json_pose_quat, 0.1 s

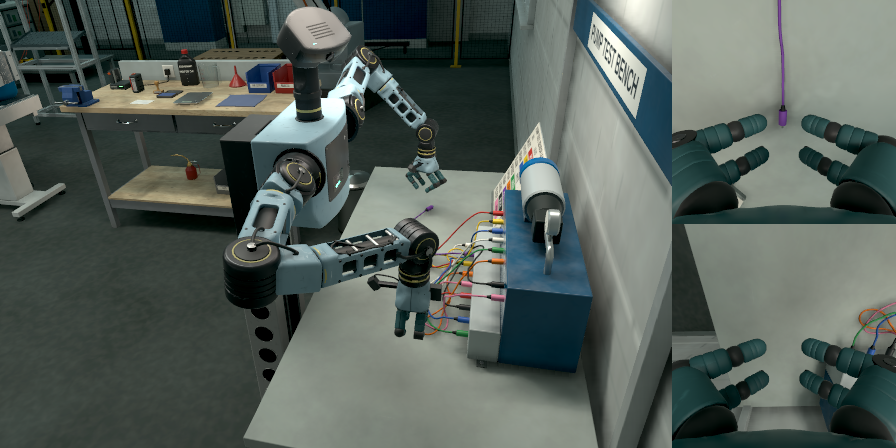R 349 -326 184, -1 1 -100, 0 100 1, 29, tips 19 -23 109, 19 23 109, -19 23 109, -19 -23 109. L 276 506 88, -1 -1 -100, -87 50 0, 29, tips 19 23 109, 19 -23 109, -19 -23 109, -19 23 109. Base. Camera 456 -1141 917, -26 83 -50, 96 26 -6
{"right": {"position": [0.349, -0.326, 0.184], "rotation": [0.003, -0.001, -1.000, -0.005], "gripper": 0.029, "thumb": [0.019, -0.023, 0.109], "index": [0.019, 0.023, 0.109], "middle": [-0.019, 0.023, 0.109], "ring": [-0.019, -0.023, 0.109]}, "left": {"position": [0.276, 0.506, 0.088], "rotation": [0.006, 0.500, -0.866, 0.001], "gripper": 0.029, "thumb": [0.019, 0.023, 0.109], "index": [0.019, -0.023, 0.109], "middle": [-0.019, -0.023, 0.109], "ring": [-0.019, 0.023, 0.109]}, "base": [0.000, 0.000, 0.000]}

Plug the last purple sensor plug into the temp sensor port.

{"right": {"position": [0.346, -0.321, 0.186], "rotation": [0.002, 0.000, -1.000, -0.003]}, "left": {"position": [0.274, 0.510, 0.086], "rotation": [0.006, 0.500, -0.866, 0.003]}, "base": [-0.001, 0.001, 0.000]}
